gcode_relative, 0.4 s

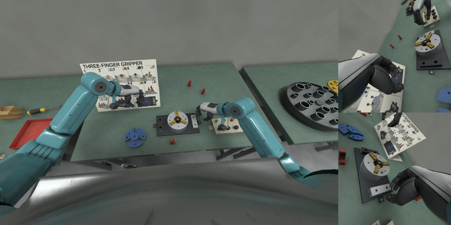R 388 -213 110, 2 1 -100, 79 62 2, 21, tips 16 29 124, 24 65 125, 7 65 125. L 466 139 174, 0 0 -100, -65 76 0, 30, tips 15 -24 124, 24 -69 126, 6 -69 126. Base. Camera 96 -6 650, 53 -4 -85, -8 -100 0

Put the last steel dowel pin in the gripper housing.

T1 G91 G1 X-17.5 Y-91.3 Z-1.7 A-0.3 B0.7 C-1.7 S21.0
T2 G91 G1 X0.0 Y0.0 Z0.0 A0.0 B0.0 C0.0 S29.8
